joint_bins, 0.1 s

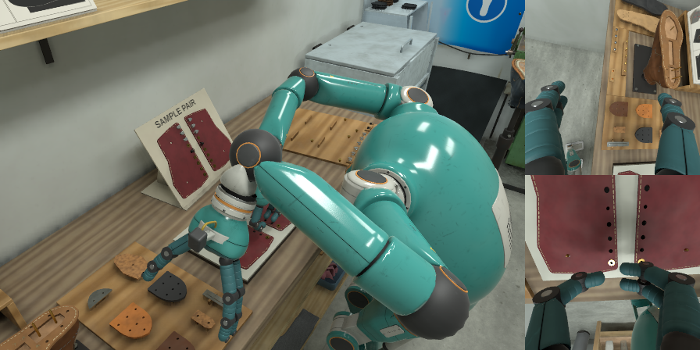R joints 133 8 -83 84 -75 80 18, 331 200 892, -1 0 -100, -11 -99 0, 18, tips 0 -18 130, 12 17 131, -12 17 130. L joints 117 146 -62 119 -94 104 -6, 244 625 1129, 20 54 -82, 98 -7 19, 126, tips 0 75 145, 12 -74 147, -12 -74 147. Torso joints 391. Base. Camera -18 894 1611, 37 -72 -58, -89 -46 0

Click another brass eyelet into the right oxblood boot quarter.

128 128 128 127 128 128 128 37 128 128 128 128 128 128 128 128 128 128 128 128 128 128 128 128 255 128 128 128 128 128 128 128 128 128 128 128 130 126
